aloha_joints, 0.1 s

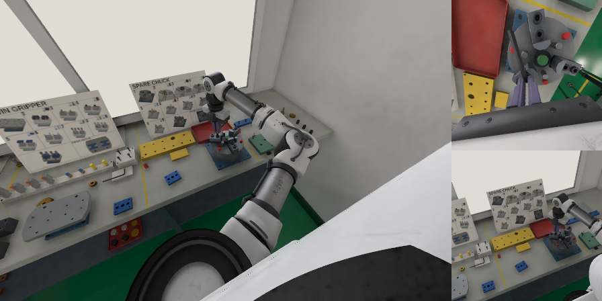R joints 69 89 -81 89 89 -100 81, 749 -235 1001, 0 0 -100, -87 -49 0, 7. Torso joints 684. Base. Head -26 49. Camera 241 -34 1473, 60 -29 -75, -44 -90 0
[1.198, 1.560, -1.407, 1.548, 1.557, -1.738, 1.406, 0.07, 0.684, 0.000, 0.000, 0.000, -0.450, 0.849]

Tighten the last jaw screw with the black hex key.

[1.198, 1.555, -1.410, 1.548, 1.552, -1.735, 1.418, 0.00, 0.684, 0.000, 0.000, 0.000, -0.450, 0.849]
